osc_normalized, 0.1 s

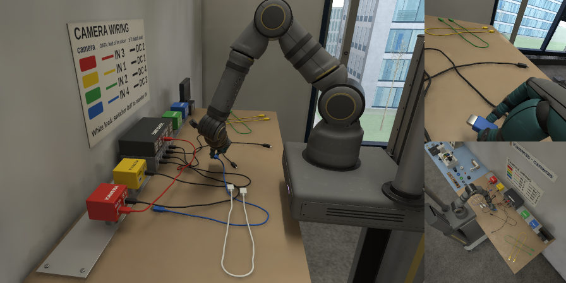R 394 -147 47, 37 -33 -87, -66 -75 0, 4, tips 12 27 105, 13 50 106, 6 38 53. Base. Camera 280 740 495, 13 -90 -41, -99 -14 1

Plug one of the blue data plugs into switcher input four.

[0.025, -0.086, 0.017, 0.005, 0.002, 0.072, 1.00, 0.000, 0.000, 0.000, 0.000, 0.000, 0.000, 0.000, 0.000, 0.000, 0.000, 0.000, 0.000]
